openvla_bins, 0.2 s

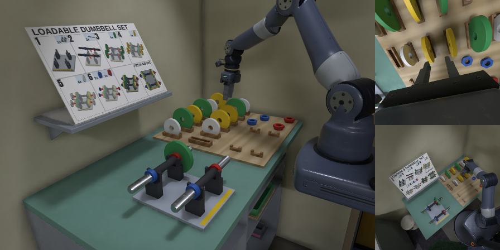R 191 -136 1244, -6 90 43, 56 -32 76, 39. Base. Camera 517, -3 -93 -37

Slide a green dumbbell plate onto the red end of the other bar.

142 118 153 128 127 128 100 128 128 128
